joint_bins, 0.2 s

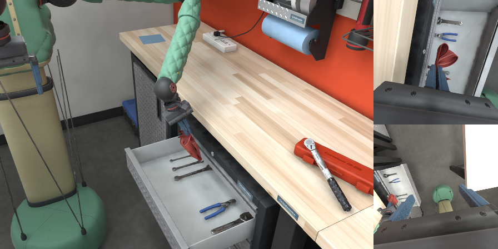R joints 96 27 -83 96 96 -99 70, 782 3 765, 0 0 -100, 0 -100 0, 110. L joints 50 83 -88 121 36 -67 54, 540 574 327, 26 34 -90, 0 -94 -35, 4. Torso joints 902. Camera 1556 48 1139, -74 38 -56, 45 89 1

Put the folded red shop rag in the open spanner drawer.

128 128 128 128 128 128 128 255 126 114 119 110 115 127 133 0 128
